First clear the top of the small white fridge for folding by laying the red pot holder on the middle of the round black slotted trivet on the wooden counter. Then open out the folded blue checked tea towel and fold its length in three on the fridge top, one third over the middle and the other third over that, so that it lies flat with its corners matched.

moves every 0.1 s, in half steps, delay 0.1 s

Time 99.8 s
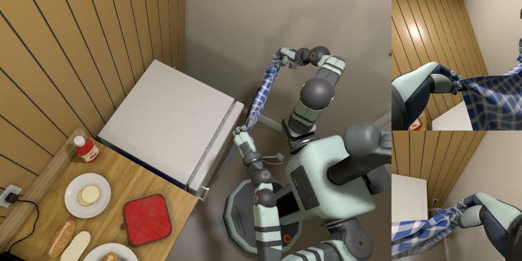C567 R600751431468594491468499595000t512536603i518548605m503548605r489544603e600681358 L559748357505562579561560449000t512460604i521456606m504463604r489462602e573742237

hold
hold
hold
hold
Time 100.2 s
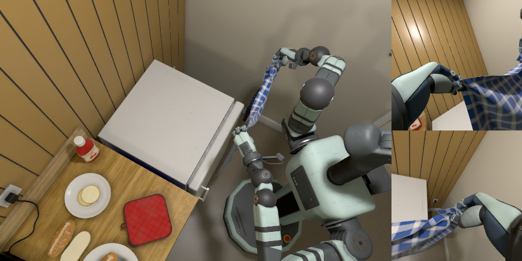C567 R600751431468594491468499595000t512536603i518548605m503548605r489544603e600681358 L559748357505562579561560449000t512460604i521456606m504463604r489462602e573742237

hold
R491498512501498506500 L491500509500498500500
R477500524501498511500 L480504522e491510525
R472500531502498512500 L477506529501496502500e489514531
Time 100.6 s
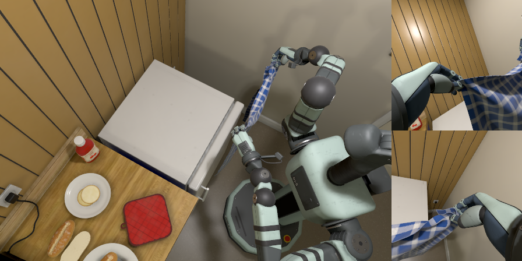C567 R598751433466594491467497594000t512536603i518548605m503548605r489544603e601680359 L557748358504562579562560450000t512460604i521456606m504463604r489462602e573742238

R472502531502498512500 L475506529
R471500530502496512500 L475504525501496502500
R471498527504496512500e499502537 L476504522502496499500
R474498523504498512500e490506537 L475504521502496499500
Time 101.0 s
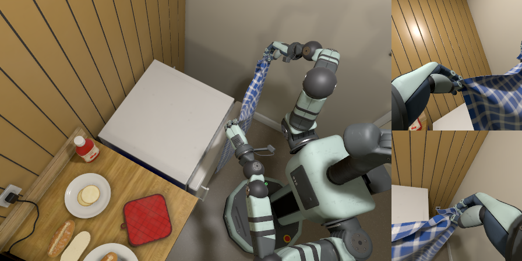C567 R590751440458590491466493594000t512536603i518548605m503548605r489544603e603680366 L551750365502561579562561451000t512460604i521456606m504463604r489462602e571744244

R472498520502498512500e489506533 L474506519501496502500
R470496507500496509500e488504520 L473506505501494502500
R469494494498496505500 L470504491503492501500
R467490481498494505500 L468504479503492501500
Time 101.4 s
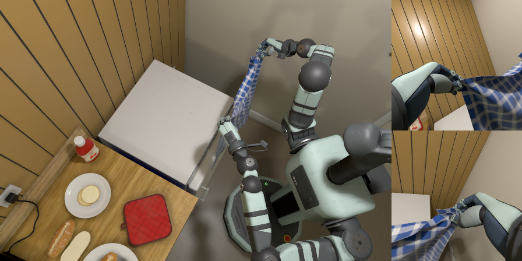C567 R583751444452587491464490593000t512536603i518548605m503548605r489544603e601681372 L544751368499561579564561454000t512460604i521456606m504463604r489462602e570745248

R466488471497494504500 L468504470503492501500
R463486461496492502500 L466504462503490501500
R458486457496490500500 L461504457501488502500e505516472
R455484451496490500500 L458506452502486504500e506516469
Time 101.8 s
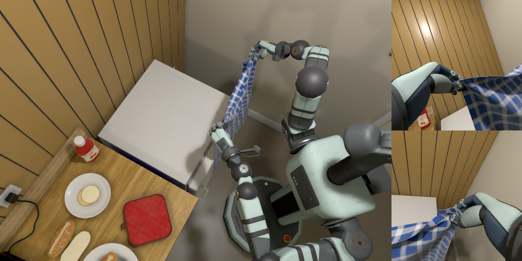C567 R575749437451586486459491591000t512536603i518548605m503548605r489544603e598681367 L536752361493559580567563460000t512460604i521456606m504463604r489462602e570747244

R454484450496488500500 L457506450504486503500e509514466
R454482448495488498500 L458506448503486501500e508512468
R454482448495488498500 L458506448501486502500
R454482448496488500500e478512455 L459506449501486502500
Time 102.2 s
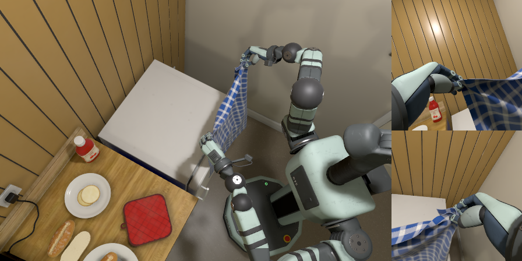C567 R564745426453586479452495588000t512536603i518548605m503548605r489544603e593682358 L526754351484558580570564468000t512460604i521456606m504463604r489462602e572750238

R456482449497488499500 L459506449503486501500
R454482450497488499500 L456504449504486503500
R454482448495488498500 L456504449504486503500
R454482450495490498500 L459506449503486501500
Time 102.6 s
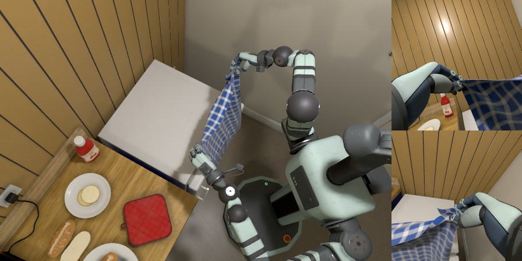C567 R554742415456586473445498583000t512536603i518548605m503548605r489544603e590684348 L516756340475556579572565476000t512460604i521456606m504463604r489462602e574752232

R458482452496490500500 L463506452501488502500
R476488468 L477502469501492502500
R494496489500498500500 L494500489
hold
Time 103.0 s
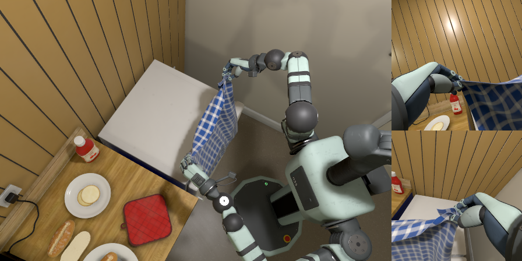C567 R546739407458585469440500580000t512536603i518548605m503548605r489544603e589686342 L509757332469555577573566482000t512460604i521456606m504463604r489462602e576753228

hold
R504498500
hold
hold
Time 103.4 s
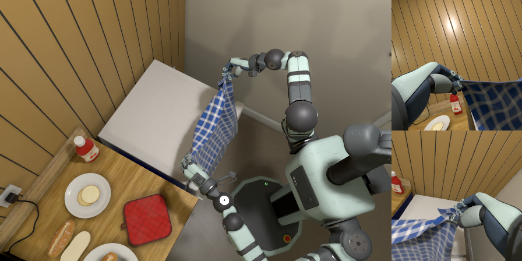C567 R546739408458585469440500580000t512536603i518548605m503548605r489544603e589686342 L509757332469555577573566482000t512460604i521456606m504463604r489462602e576753228

hold
hold
hold
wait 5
R508500502 L508498502
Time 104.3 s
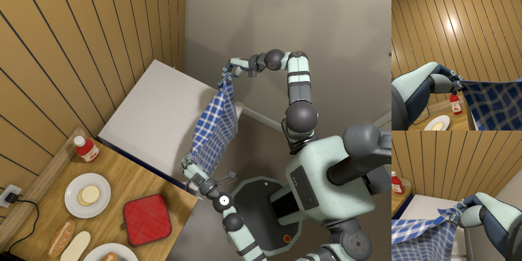C567 R546739407458586469440500580000t512536603i518548605m503548605r489544603e589686342 L509757332469555577573566482000t512460604i521456606m504463604r489462602e575753228

R532512517498502496500e495496516 L528494514500506500500e499502503
R558528532498506492500e497492531 L552488529497514499500e499496503
R571534539498506488500e502490538 L566486537496518497500e498490505
R575534541498506488500e505490543 L569484540496518497500e498486508
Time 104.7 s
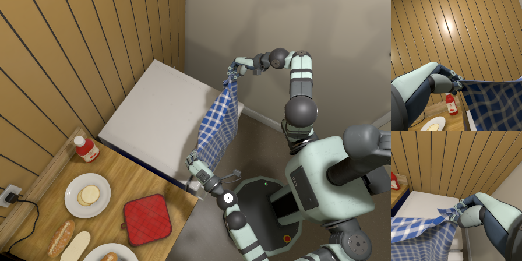C567 R554743412461587469442503582000t512536603i518548605m503548605r489544603e589685345 L516755336474556579572566477000t512460604i521456606m504463604r489462602e575753228

R574534540497508490500 L566488537496518497500
R571536539499508489500 L563488536496516497500
R570534537498506488500 L564486534497516499500
R570534537498506488500 L564486534497518499500
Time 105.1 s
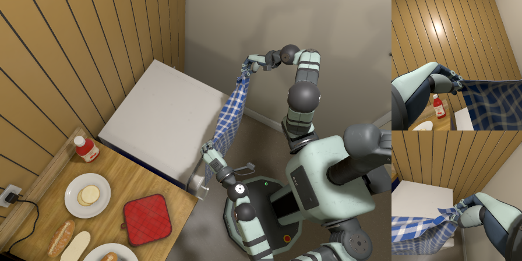C567 R569752421467589469447510584000t512536603i518548605m503548605r489544603e591683356 L530753345485559580570563466000t512460604i521456606m504463604r489462602e575749230

R571534539498508488500e505498554 L565486535496518497500e494488519
R569532535499508489500e503500551 L561488533496516497500
R562526526500508491500 L557492526497514499500
R552518515502510495500 L549494514500510500500
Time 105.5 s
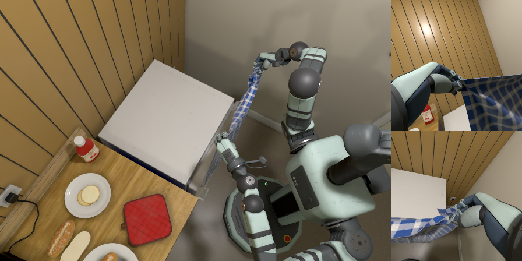C567 R584759429473591469453515587000t512536603i518548605m503548605r489544603e593682367 L543751353496561579566561456000t512460604i521456606m504463604r489462602e573746234

R547514506503510496500 L545496507500508500500
R545512503504510498500 L542498507499508498500
R544512506504510498500 L541498508497508499500
R541512509503510496500 L539498509498508501500
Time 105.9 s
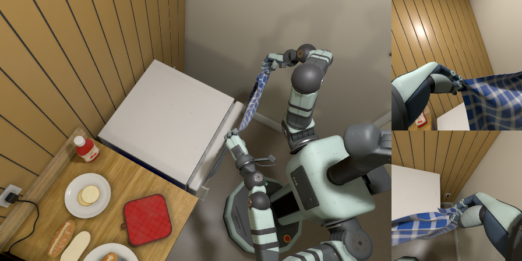C567 R593763431473592472459515590000t512536603i518548605m503548605r489544603e596682371 L552750355501561579563561452000t512460604i521456606m504463604r489462602e573744235

R526508506 L526498506500504500500
hold
R503498496
hold
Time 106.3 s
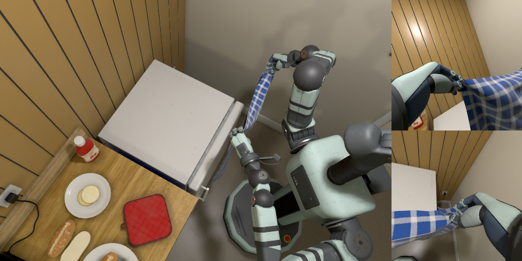C567 R598764432473593474463515592000t512536603i518548605m503548605r489544603e597682373 L556750357503562579562560450000t512460604i521456606m504463604r489462602e573743236

R503498496
hold
hold
hold
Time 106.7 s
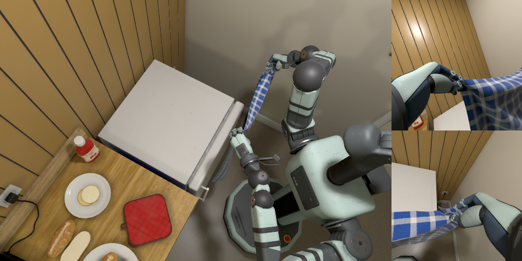C567 R597764432473593474463515592000t512536603i518548605m503548605r489544603e597682373 L556750357503562579562560450000t512460604i521456606m504463604r489462602e573743236

hold
hold
hold
hold
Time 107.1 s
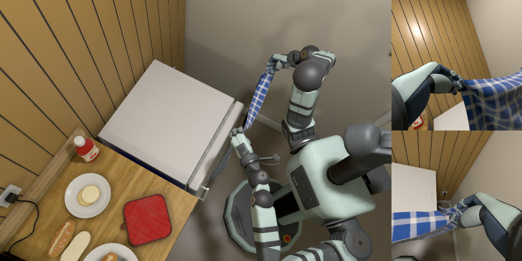C567 R597764432473593474463515592000t512536603i518548605m503548605r489544603e597682373 L556750357503562579562560450000t512460604i521456606m504463604r489462602e573743236

hold
hold
hold
hold
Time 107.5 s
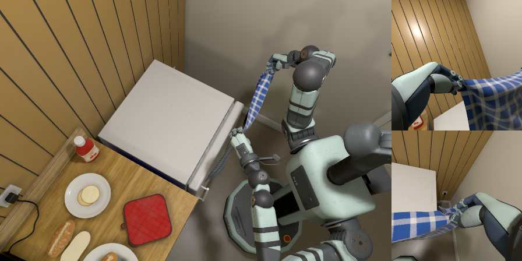C567 R597764432473593474463515592000t512536603i518548605m503548605r489544603e597682373 L556750357503562579562560450000t512460604i521456606m504463604r489462602e573743236

hold
hold
hold
hold
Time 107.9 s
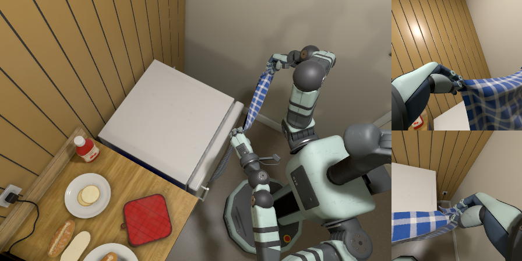C567 R597764432473593474463515592000t512536603i518548605m503548605r489544603e597682373 L556750357503562579562560450000t512460604i521456606m504463604r489462602e573743236

hold
hold
hold
hold
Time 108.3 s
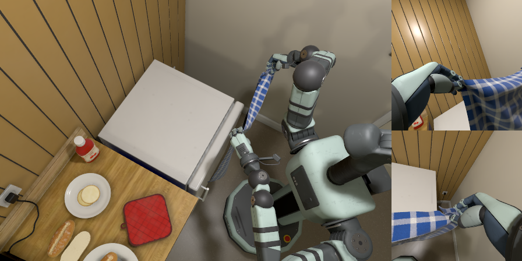C567 R597764432473593474463515592000t512536603i518548605m503548605r489544603e597682373 L556750357503562579562560450000t512460604i521456606m504463604r489462602e573743236

hold
hold
hold
hold
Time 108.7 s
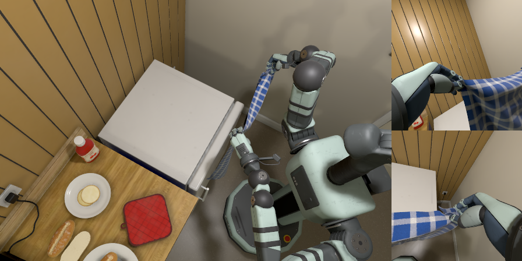C567 R597764432473593474463515592000t512536603i518548605m503548605r489544603e597682373 L556750357503562579562560450000t512460604i521456606m504463604r489462602e573743236

hold
hold
hold
hold
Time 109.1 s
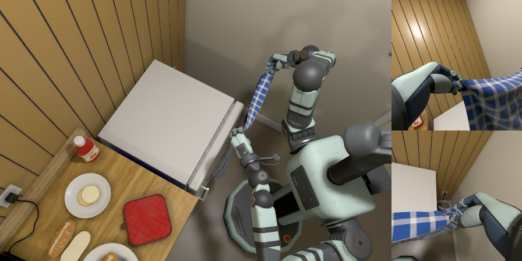C567 R597764432473593474463515592000t512536603i518548605m503548605r489544603e597682373 L556750357503562579562560450000t512460604i521456606m504463604r489462602e573743236

hold
hold
hold
hold
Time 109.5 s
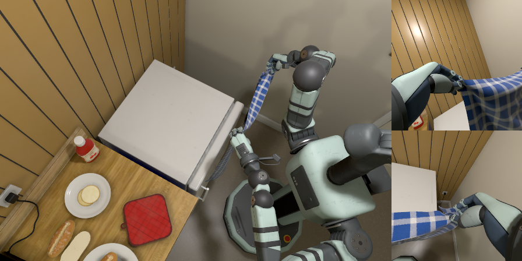C567 R597764432473593474463515592000t512536603i518548605m503548605r489544603e597682373 L556750357503562579562560450000t512460604i521456606m504463604r489462602e573743236

hold
hold
hold
hold
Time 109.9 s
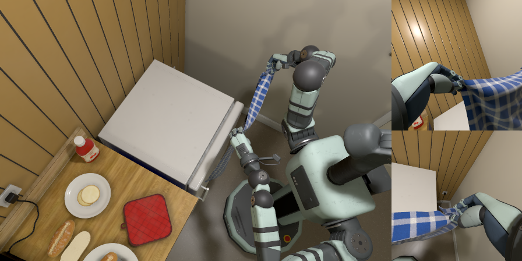C567 R597764432473593474463515592000t512536603i518548605m503548605r489544603e597682373 L556750357503562579562560450000t512460604i521456606m504463604r489462602e573743236

hold
hold
hold
hold
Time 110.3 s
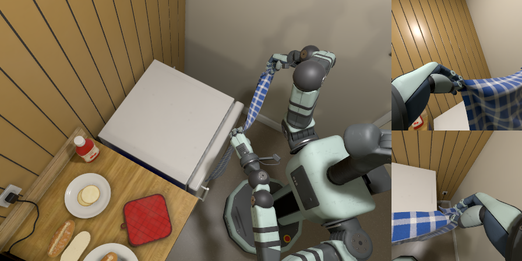C567 R597764432473593474463515592000t512536603i518548605m503548605r489544603e597682373 L556750357503562579562560450000t512460604i521456606m504463604r489462602e573743236

hold
hold
hold
hold
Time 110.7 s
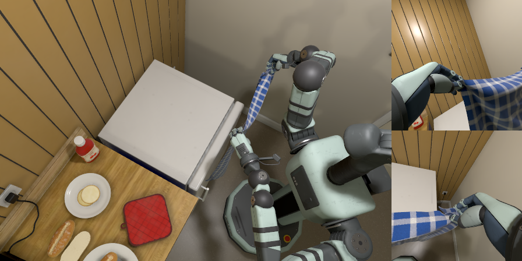C567 R597764432473593474463515592000t512536603i518548605m503548605r489544603e597682373 L556750357503562579562560450000t512460604i521456606m504463604r489462602e573743236

hold
hold
hold
hold
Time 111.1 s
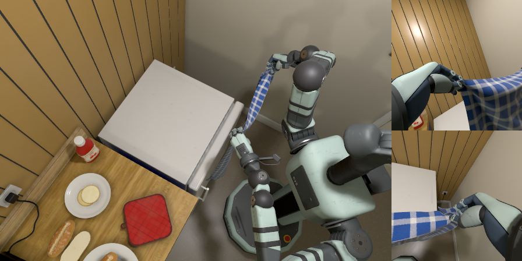C567 R597764432473593474463515592000t512536603i518548605m503548605r489544603e597682373 L556750357503562579562560450000t512460604i521456606m504463604r489462602e573743236

hold
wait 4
R500498500501500502500 L500500500
R481500510504500507500 L486500508501498502500
R461502521508498511500e494504519 L469502519501494502500
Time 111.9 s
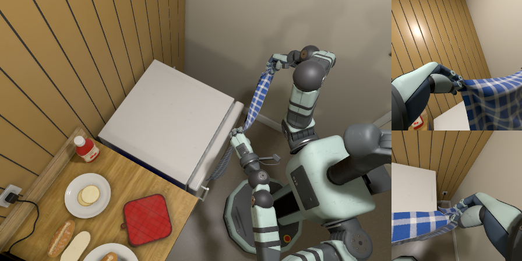C567 R597764432473593474463515592000t512536603i518548605m503548605r489544603e597682373 L556750357503562579562560450000t512460604i521456606m504463604r489462602e573743236

R452502528510496515500e495506523 L459502525501492502500
R448502530510496515500e487510530 L457504526503492501500
R449502528510496515500e478514535 L461504524503492501500
R450502525511496517500e481514533 L460502522503492501500
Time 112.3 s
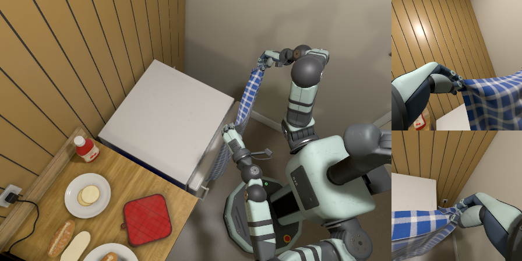C567 R587765438465591479460505591000t512536603i518548605m503548605r489544603e596683378 L547751362499561579564561454000t512460604i521456606m504463604r489462602e571744242

R450504525510498518500 L459502520503492501500
R449504523509496516500 L459506517503492501500
R444506523508492514500e472520536 L458508516503490501500e494516531
R441510521506490511500e462526539 L458510514503486501500
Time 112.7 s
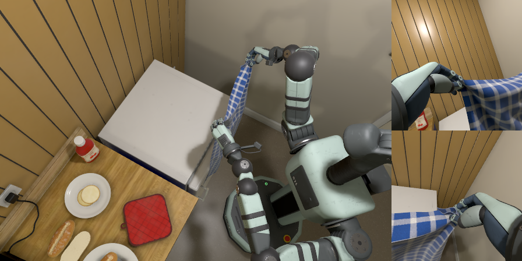C567 R575766444455588484457494590000t512537603i518548605m503548605r489544603e593686384 L537752366494560580566562458000t512460604i521456606m504463604r489462602e570746248

R435516519505488509500e471524534 L455514513504486500500
R433516516503488510500e481522533 L456518510504486500500
R435516515503488510500 L455516506504484500500
R435516515503488510500 L457516505504484500500
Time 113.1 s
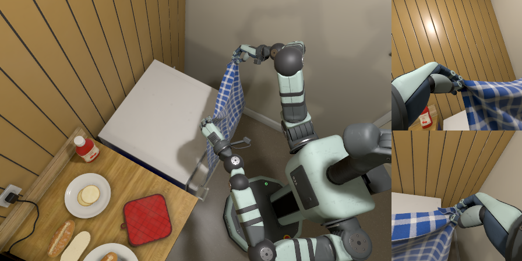C567 R560769449450585483450488586000t512537603i518548605m503548605r489544603e587691391 L527756370486558580570563467000t512460604i521456606m504463604r489462602e569750254

R433516516503486510500 L455516506504486500500
R432516517503486510500 L456516508504486500500
R432514514505488509500e465536528 L455518506504486500500
R433514511505488509500e458540523 L455518501504484500500
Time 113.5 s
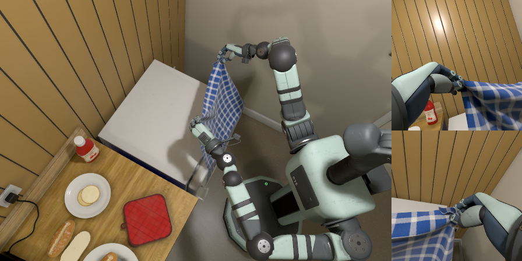C567 R545773452447582479442483580000t512537603i518548605m503548605r489544603e584695398 L516759371478555580573564476000t512460604i521456606m504463604r489462602e568753259

R433508502503486510500 L455518493503484501500
R434502495502486508500 L457516487502486499500
R436494487504488507500 L460514481502486499500
R438490482504488507500 L460516476501486502500e502518512
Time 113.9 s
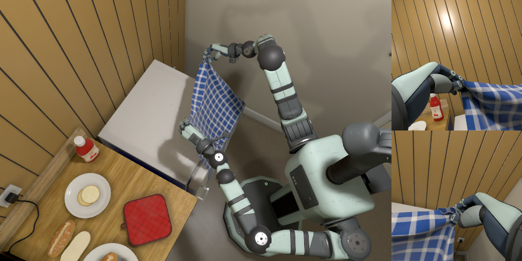C567 R529776454444579475436478573000t512537603i518548605m503548605r489544603e578702402 L506764371469554578576564486000t512460604i521456606m504463604r489462602e569755264

R438484474503488505500 L459516470501486502500e502518508
R435482469501488506500 L459516466500486500500e502514504
R437480468501488506500 L459516463500488500500
R437480468503488505500 L458516461500488500500
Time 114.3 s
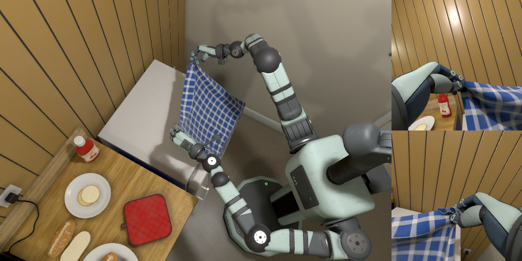C567 R515773449443577472431473567000t512536603i518548605m503548605r489544603e574703400 L496768365461554575576564494000t512460604i521456606m504463604r489462602e569758264

R437480468503488505500 L458516461500486500500
R436480466503488505500 L458516461500486500500
R439480467503488505500 L459516463500486500500
R442480468501488506500 L463514465500488500500
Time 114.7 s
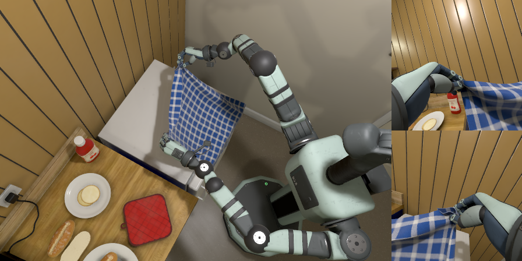C567 R501769442443576468426470560000t512536603i518548605m503548605r489544603e571704397 L486771356454554571577564501000t512460604i521456606m504463604r489462602e569760264

R464486481 L479508477500492500500
R492494493501498502500
R504496498
hold
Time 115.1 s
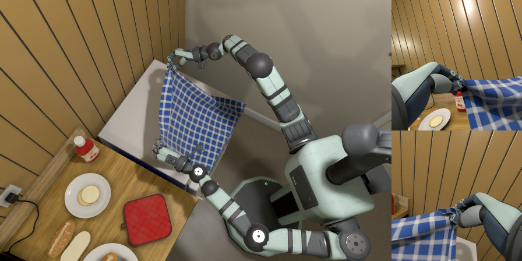C567 R492767438443574465424468556000t512536603i518548605m503548605r489544603e569705396 L480774352450554568577564505000t512460604i521456606m504463604r489462602e569761265

hold
hold
hold
hold
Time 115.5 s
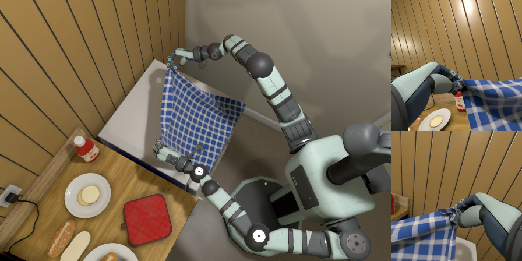C567 R492767438443574465424467556000t512536603i518548605m503548605r489544603e569705396 L480774352450554568577564505000t512460604i521456606m504463604r489462602e569761265

hold
hold
hold
hold
hold
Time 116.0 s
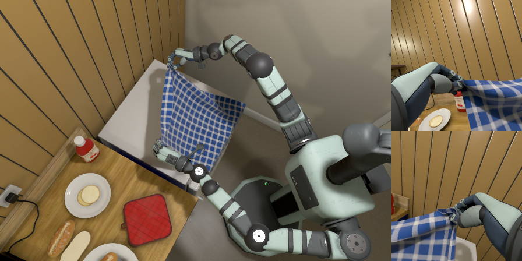C567 R492767438443574465424467556000t512536603i518548605m503548605r489544603e569705396 L480774352450554568577564505000t512460604i521456606m504463604r489462602e569761265

hold
R513526502500494500500 L506518503499502498500
R523556508500488500500 L509540509497504495500
R526572513500486500500 L509550513496504493500
R523570513500486500500 L509548513497504495500
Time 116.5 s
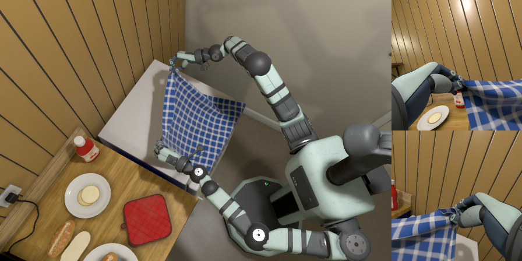C567 R495775439445575462421467551000t512536603i518548605m503548605r489544603e569709401 L481779353453556568578562503000t512460604i521456606m504463604r489462602e569762266

R524570510500486500500 L508548511497504495500e508528523
R524568507501486502500 L509548509497504495500
R526568506501486502500 L512550505497504495500
R523564505504484503500 L515552506495506496500
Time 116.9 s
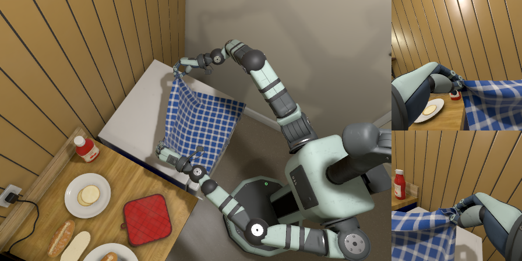C567 R499791441449575457416467543000t512536603i518548605m503548605r489544603e569721412 L482790356457559568581559499000t512460604i521456606m504463604r489462602e570767270

R522564502507480510500e528576555 L515558503492506498500
R521562497513474516500e531586554 L518560499489506501500
R527558495514474517500e530588543 L526560497488508504500
R533554494515476515500 L532558492488508504500
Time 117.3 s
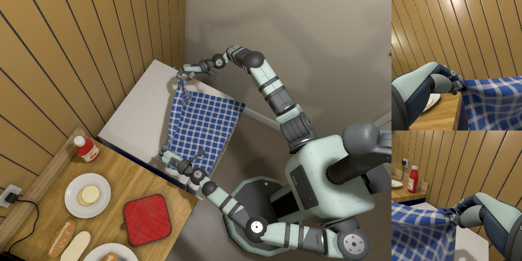C567 R503805442451574454413458526000t512536603i518549605m503548605r489544603e573736422 L486803357461564566581558492000t512460604i521456606m504463604r489462602e572772272

R538546491516478512500 L539552488492508507500
R545542487517480507500 L544546485496508509500
R549540485516482505500 L550544487496510509500
R549540485515482503500 L551542486496510509500
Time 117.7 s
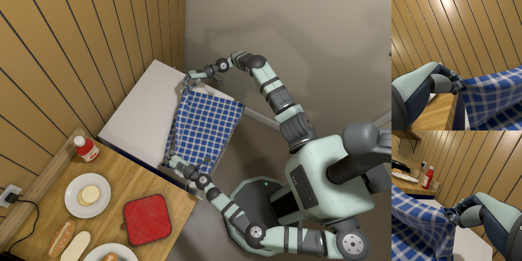C567 R511816440453576455414450507000t512536603i518549605m503548605r489544603e579749428 L494815355462566565577561484000t512460604i521456606m504463604r489462602e573777267

R549540485515482503500 L551542486497508511500e512532475
R547540486514482504500 L550544487497508511500e515534481
R549538485514482504500 L550544487496510509500
R550538487515482503500 L550542487496510509500
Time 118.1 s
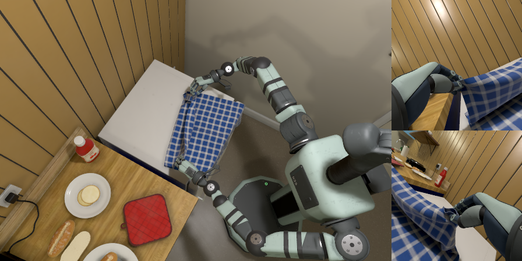C567 R521825438457579457415448490000t512536603i518549605m503548605r489544603e586756431 L504825352461565565571566477000t512460604i521456606m504463604r489462602e575783261

R549540485516482505500 L551544486496508509500
R549540485515482503500 L550542487499508510500
R549538485515482503500 L551544488498510508500
R549540485515482503500 L550544487496510509500
